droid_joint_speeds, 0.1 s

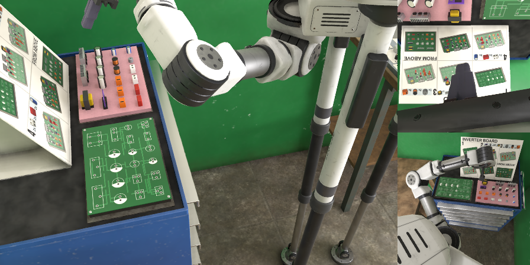R joints -60 107 58 114 -91 -104 -88, 709 22 1234, 46 15 -88, -50 86 -11, 0. Torso joints 688. Base. Camera 366 869 1732, 8 -71 -70, -100 -10 -2

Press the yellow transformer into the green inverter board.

[-0.03, 0.00, -0.03, 0.01, -0.01, -0.01, 0.01, 1.00, 0.000, 0.132, -0.102, 0.00]
